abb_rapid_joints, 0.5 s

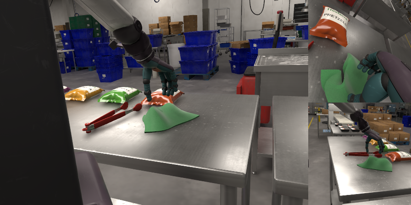R joints 7 25 -42 109 6 17 18, 416 -356 96, 0 -1 -100, 42 -91 1, 60, tips 15 9 124, 21 84 125, 4 84 125, -12 85 121, -27 87 109. Torso joints 677. Camera -332 -66 297, 90 -33 -27, -36 -93 -7
MoveAbsJ [7.0,24.9,-41.8,109.1,6.4,16.9,18.4], vmax, fine, tool0;
g_MoveTo 60.4;
Set_thumb [15.0,8.8,124.2];
Set_index [20.6,84.1,125.4];
Set_middle [3.9,84.2,125.4];
Set_ring [-12.3,84.8,121.2];
Set_little [-27.4,86.6,109.5];
Set_torso [677.2];

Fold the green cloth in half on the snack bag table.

MoveAbsJ [6.1,24.0,-42.8,108.5,5.7,18.4,18.6], vmax, fine, tool0;
g_MoveTo 60.3;
Set_thumb [15.0,8.4,124.1];
Set_index [20.6,84.2,125.4];
Set_middle [4.0,84.2,125.3];
Set_ring [-12.2,84.8,121.2];
